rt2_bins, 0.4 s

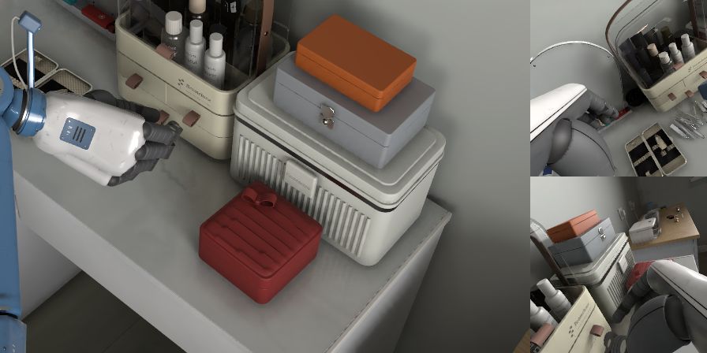R 753 -19 112, 82 1 -57, 2 -100 1, 6, tips 22 46 175, 23 85 176, 9 62 104, -14 57 92, -30 56 83. L 659 251 257, 0 0 -100, -100 0 0, 136, tips 21 15 175, 30 -148 177, 6 -149 178, -18 -150 173, -40 -147 146. Camera 106 -630 1027, 55 36 -75, 62 -78 9

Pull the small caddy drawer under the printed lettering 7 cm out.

0 130 129 126 130 126 125 226 127 113 132 125 144 133 128 128 131 128 128 132 128 128 132 128 128 128 128 128 128 0 128 128 128 128 128 128 128 128 128 128 128 128 128 128 128
